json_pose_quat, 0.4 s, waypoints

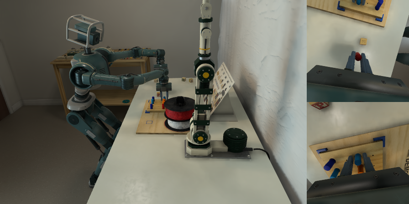R 569 -62 46, 0 -1 -100, 100 1 0, 30. L 532 149 123, 1 -34 -94, -100 0 -1, 16. Base. Camera 692 -1630 786, -12 89 -44, 99 10 -6
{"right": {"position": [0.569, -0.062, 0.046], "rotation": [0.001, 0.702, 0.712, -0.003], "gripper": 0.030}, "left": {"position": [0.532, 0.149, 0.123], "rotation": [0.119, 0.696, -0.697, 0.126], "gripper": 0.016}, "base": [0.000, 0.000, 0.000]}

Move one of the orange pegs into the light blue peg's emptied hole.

{"right": {"position": [0.570, -0.062, 0.056], "rotation": [0.004, 0.703, 0.711, -0.003], "gripper": 0.036}, "left": {"gripper": 0.000}}
